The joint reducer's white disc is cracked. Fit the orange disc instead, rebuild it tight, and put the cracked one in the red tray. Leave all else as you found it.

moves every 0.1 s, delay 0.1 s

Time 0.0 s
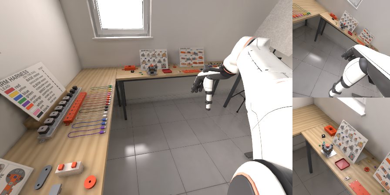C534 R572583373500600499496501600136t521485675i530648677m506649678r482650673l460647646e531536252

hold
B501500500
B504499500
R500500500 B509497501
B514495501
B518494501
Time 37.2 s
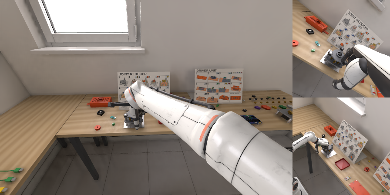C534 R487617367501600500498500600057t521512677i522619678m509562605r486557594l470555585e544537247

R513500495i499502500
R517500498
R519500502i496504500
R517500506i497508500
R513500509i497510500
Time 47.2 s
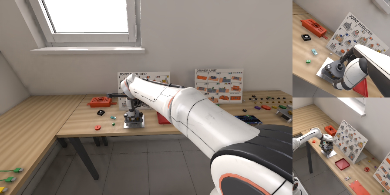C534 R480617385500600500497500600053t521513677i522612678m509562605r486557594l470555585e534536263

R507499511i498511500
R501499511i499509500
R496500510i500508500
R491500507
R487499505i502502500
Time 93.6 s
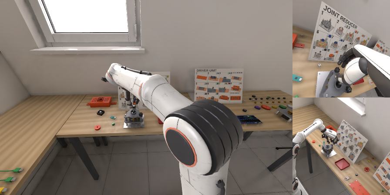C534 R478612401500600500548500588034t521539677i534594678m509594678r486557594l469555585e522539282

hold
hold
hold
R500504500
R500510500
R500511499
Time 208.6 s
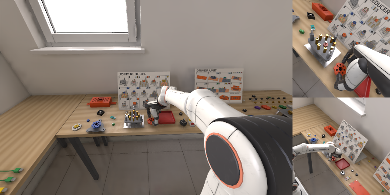C534 R509641387496599487467512594029t523532658i523601658m510564589r486561579l469560572e535536271

R500502499
hold
R501501500
hold
hold
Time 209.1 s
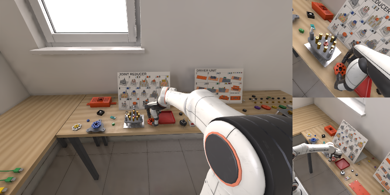C534 R509642387496599487467511594029t523532658i523601658m510564589r486561579l469560572e535536271

Rt501508497i501495499
Rt500503499i500498500
Rt500499501i500500501
R500501499t499499502i499501503
Rt500499504i499502505
Rt501498506i499502505
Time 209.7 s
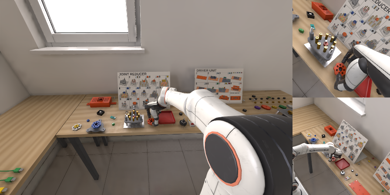C534 R509642387496599487467511594031t523530659i523602659m510564589r486561579l469560572e535536271

Rt497498504
hold
R501498499t497499501
R501494499t501499500m500499502r500499501l500499501
R501490500
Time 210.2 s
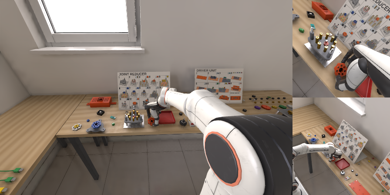C534 R509642387496599487467511594035t520528664i522604664m510564589r486561579l469560572e535536271

R500486500r500499502l500499502
R500483499i500501501m500499506r500499506l501497503
R500488499m499500508r500499505l501499504
Rt500500499i500501500m499500509l502497505
Ri500501500m499500508r500497505l501499507
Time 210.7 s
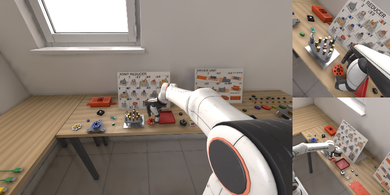C534 R509636387496599487467511594035t522527664i522605665m509563596r486559585l469557576e535536269

Rm500499506r500497505
R501497500t501502495i501498495m500499504r500499507l500500505
R501485500t502508491i502492491
R501471499t502511493i502489493
R500459499t500503500i500499500
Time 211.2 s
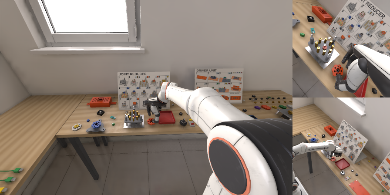C534 R509633387496599487467511594030t523531659i523602660m509562605r486557593l469556584e535536268

R498453499t501508496i502492496m500500497r500501497l501500498
R487456498t500497499i501496499m500500501r500501500l501500500
R473464497500499500500t501503498m500500501r500500501
R459481496501499500500t500502499i500493499m500501500r499500500l500500499
R451494495501499500500t501514495i502485494m500500496r500500496l500500496
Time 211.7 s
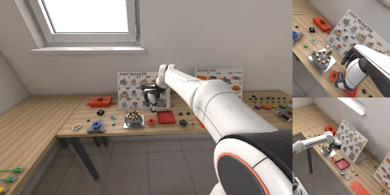C534 R503612386496599488467510594019t524537654i525593656m509561605r486557593l470556584e535536263

R448500494501498500500t500499500i500501500m500500501r500500501l500500501
R448500494t500498502i499507502r500500502l500500502
R448500494502499501500
R447499494502499501500
R449499493502499501500
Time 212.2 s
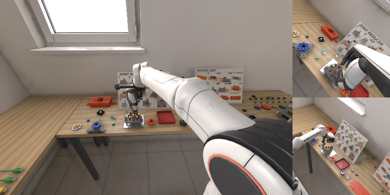C534 R475610384498599490465509593015t524541654i525592656m509562606r486557594l469556585e533536267

R449500494502498501500
R448500494502498501500
R449499494502499501500
R449499493502499501500
R449500494502499501500
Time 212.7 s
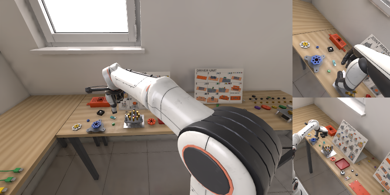C534 R446610382499600493463506593016t524540655i525593656m509562606r486557594l469556585e525537275

R449500494502499501500
R449500494502498500500
R450499494
R449499494502499501500
R450499494502499501500
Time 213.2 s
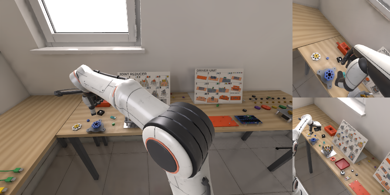C534 R418610379500600496461504592016t524540655i525593656m509562606r486557594l469556585e511542283

R450500494502498501500
R449501494502498501500
R453506494502499501500
R466522496
R483539498
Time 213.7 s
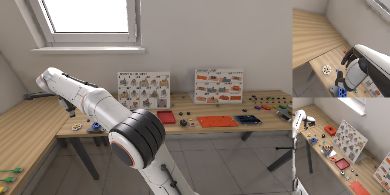C534 R390611377501600499459501591016t524540655i525593656m509562606r486557594l469556585e492553291

R495542500
R500539499
R502531499501500501500
R503523499
R502511500
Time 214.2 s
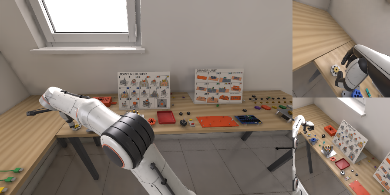C534 R385632377501600500459501591016t524540655i525593656m509562606r486557594l469556585e488556292

R502503500
hold
hold
hold
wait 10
R499504503
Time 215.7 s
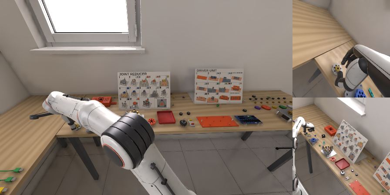C534 R385635377500600500459500591016t524540655i525593656m509562606r486557594l469556585e489556292

R498510506
R498513506
R499511504
R500508502
R501507500
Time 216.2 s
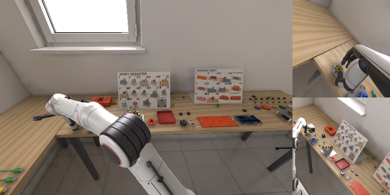C534 R384641379500600500459500591016t524540655i525593656m509562606r486557594l469556585e486559294

R501506499
R501504499
hold
hold
hold
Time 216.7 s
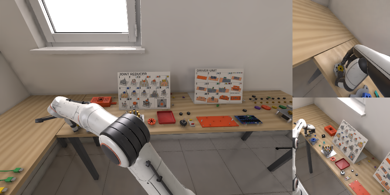C534 R384644380500600500459500591016t524540655i525593656m509562606r486557594l469556585e486559294

R501500499
R501501499
hold
Ri499500501
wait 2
Rt500504500i500498501
R501500499t500505500i500495501
hold
Ri501495500
Rt501502500i501495500
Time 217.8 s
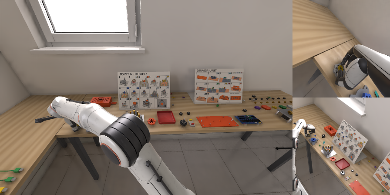C534 R384644380500600500459500591009t524545655i525589657m509561605r486557594l469556585e486559294

Rt501498500i501495500
Rt501499499i500498499m500500499
Rt500502498i500498498m500500497r500500497l501500497
Rm500500495r500500496
Rt500505499i500497499m500500495r500500496l501501496
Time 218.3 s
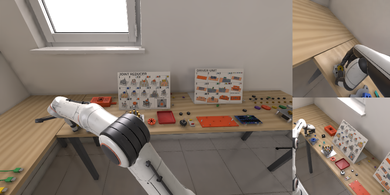C534 R384644380500600500459500591009t525543654i525586656m509562604r486557593l469556584e486559294

Rm500500496r500501496l501501497
Rm500501497l500501497
Rm500501497r500501497
R501500500
hold
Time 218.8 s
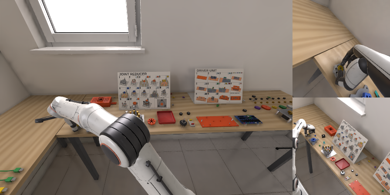C534 R384644379500600500459500591009t524544654i525586656m509563597r486558587l469557579e486559294

R501499500
R501497499t501505499i501496499m500500499r500501498l501500498
R501494499
R500491499t501506498i501494498m500500497r500501497l500501498
R500489499t500507497i501493497m500500497r499501497l500501498
R501487499i501492497m500501496l500501498
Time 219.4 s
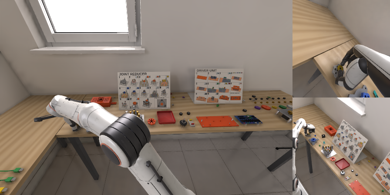C534 R384642379500600500459500591008t525545655i525586657m509563594r486559584l469558576e486559294

R501486499t500508497m500501497r499501497l500501498
R501490500
Rm500500498r500501498l500501498
hold
hold
hold
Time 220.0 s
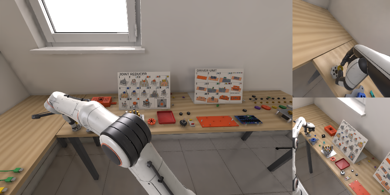C534 R384637379500600500459500591009t524545655i525586657m509563590r486560580l468559573e487559294

hold
R501498499
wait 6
R501484499
R501468499
R501454499
R504453499
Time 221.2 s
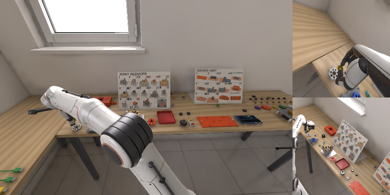C534 R384628379500600500459500591009t524545655i525586657m509563590r486560580l468559573e488558293

R519459501
R536473502
R547486503500501500500
R552495503t501507497m500501499r500501499
R554499504499501500500t501508497i501492496
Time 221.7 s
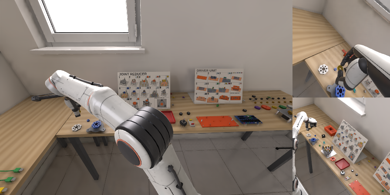C534 R400613380500600501460499592009t524545655i525586657m509564590r486560580l468559573e498550289

R554499504
R555499503500501499500
R554498503500502499500
R553498503
R553499504
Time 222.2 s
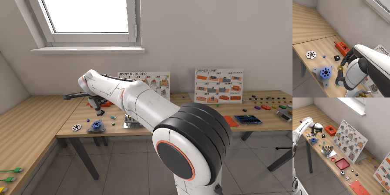C534 R430613382499600501462499592009t524545655i525586657m509564589r486561580l468559573e517540280

R554499504500502499500
R554499504
R553498503
R555499503499501498500
R555499503499502499500
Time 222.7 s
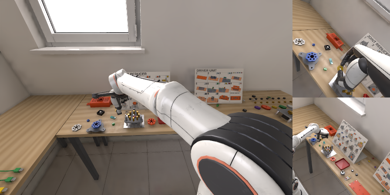C534 R459613384499600500463499593009t524545655i525586657m509564589r486561580l468559573e530536269

R554499504500502499500
R555498504
R553499504500501499500
R555499504
R553500504500502499500
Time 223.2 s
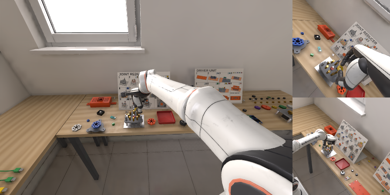C534 R488613386499600500465499594009t524545655i525586657m509564589r486561580l468559573e536535260

R550507503
R544516503
R527529502
R511538500499501498500
R502537499
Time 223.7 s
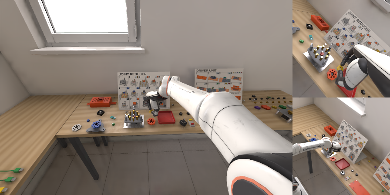C534 R509623387499600500467500594009t524545655i525586657m509564589r486561580l468559573e536536257

R499527500
R499514500
R500504499501500500500t501507497
Ri501493497
Rt501504498i501495497
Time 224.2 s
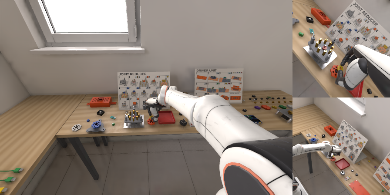C534 R509633387500600500467500594009t524545655i525586657m509564589r486561580l468559573e536535260

Rt500504499i501496498m500499502r500500501
Rl501499501
Rm500499503r500499502l501499502
R500500500
hold
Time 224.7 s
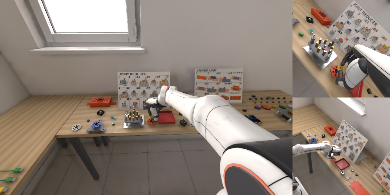C534 R509632387500600500467500594009t524545655i525586657m509563591r486560581l469559574e536535260

hold
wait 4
R500507500
R500515500
R500516499
R501511499
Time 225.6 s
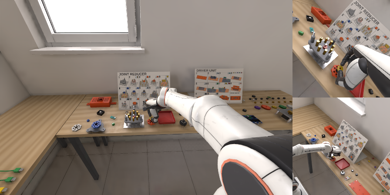C534 R509636387500600500467500594009t524545655i525586657m509563592r486560582l469558574e535535262

R501507499
R501504500t501505498
R500503500
R500503499
hold
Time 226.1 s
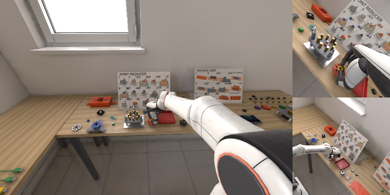C534 R509640387500600500467500594009t524545655i525586657m509563592r486560582l469558574e535536263

hold
Rt500504498m500500499
Rt500501499i500499499m500500499
R501499500t500499500i500501500m500500501
Rt500498500i500502500m500500501
Rt500497500i500503500
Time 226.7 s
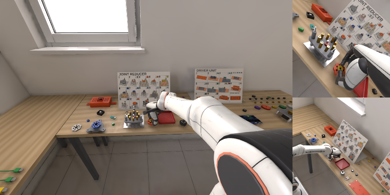C534 R509641387500600500467500594009t524544655i525586657m509563592r486560582l469558574e535536263

Rt500496500i499506500m500499504r500499503l500499502
Rt500498500i499504500m500499508r500500505l500500504
Rm500499510r500499506l501498507
Rm500500508r500500505l501499504
Rm500500503l500500502
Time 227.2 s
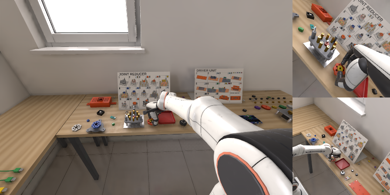C534 R509641387500600500467500594015t524541655i524592657m509562601r486559588l469557580e535536264

Rm500500503r500500503l500500502
hold
Rr500499502
Rr500499502l501499502
hold
Rr500499502
hold
Rt500503500i500497500
Rt500505500i501495500
Ri501494500
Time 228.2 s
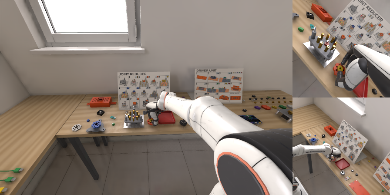C534 R509641387500600500467500594014t524541655i524592657m509562605r486557594l470556584e535536264

Rt500503500i501494500
Rt500502500i500494500
Rt500499499i500498499
Rt501502498i501497498m500500498r500500498l500500499
R500500499t501505497i501496497m500499495r500500496l501500496
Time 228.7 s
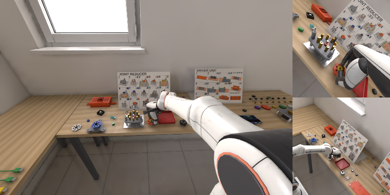C534 R509640387500600500467500594008t524544656i525585658m509562605r486557594l470556584e535536263

Rr500500496l501501496
Rt501507497i501494497m500500495r500500496l501501496
R501499499m500500495r500500496l501501496
Rt500506498r500500496
Rt500504499i500496499m500500496r500501496l500501497
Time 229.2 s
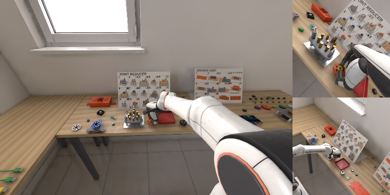C534 R509640387500600500467500594008t525544655i526585657m509561598r486557588l470557579e535536263

R500499499i500497499m500501497r499501497l500501497
Rr499502498l500501498
Rm500501499l500501500
Rm500501501l500500501
Rt500503499
Rt500501500i500499500m500499500l500499500
Rt500499500i500501500m500499499r500499500l500500499
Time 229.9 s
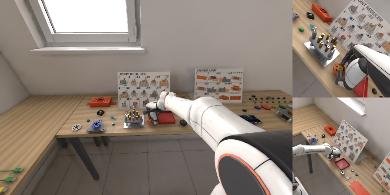C534 R509640387500600500467500594008t524544655i525585657m509563594r486559584l469558576e535536263

Rt500498500i500502500
Rt500497500i500503500
Rt500496500i499506500m500500505r500500503l501499503
Rt500498500m500500508r500500503l501498504
Rm500500509l501499503
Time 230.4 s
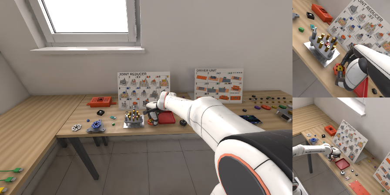C534 R509640387500600500467500594012t524541655i525589657m509562595r486558584l469558576e535536263

Rt500501500m500500506r500500503l500500502
Ri500500499l500500502
Rm500500502r500500503l500500502
Rr500500503l501500502
Rr500500503l501500502
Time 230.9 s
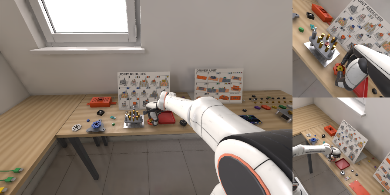C534 R509640387500600500467500594014t524541655i524592656m509561604r486558589l469556580e535536263

Rr500500503l501500502
Rl500500502
Rr500499502l500499502
hold
Rl501499501
hold
Rt500502499i500497500
Rt500505499i500495500
Rt500504500
